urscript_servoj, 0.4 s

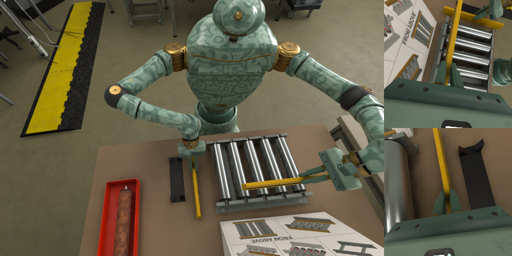R joints 112 44 -109 125 -153 81 61, 551 -154 838, 56 8 -82, 13 -99 0, 11. L joints 106 42 -69 72 -102 107 -84, 634 208 1011, 8 -59 -81, -99 -13 0, 11. Torso joints 191. Base. Camera 781 -137 1583, -50 -3 -87, -2 100 -2
servoj([1.9471, 0.7705, -1.8995, 2.1767, -2.6786, 1.4113, 1.0710]) # right
rq_move(229) # right
servoj([1.8502, 0.7385, -1.1959, 1.2491, -1.7806, 1.8618, -1.4596]) # left
rq_move(229) # left
set_torso([0.191])
set_base([0.000, 0.000, 0.0000])

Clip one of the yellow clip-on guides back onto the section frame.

servoj([2.0576, 0.7789, -1.8611, 2.2023, -2.5491, 1.4389, 0.9956]) # right
rq_move(252) # right
servoj([1.8494, 0.7394, -1.1955, 1.2500, -1.7800, 1.8612, -1.4595]) # left
rq_move(255) # left
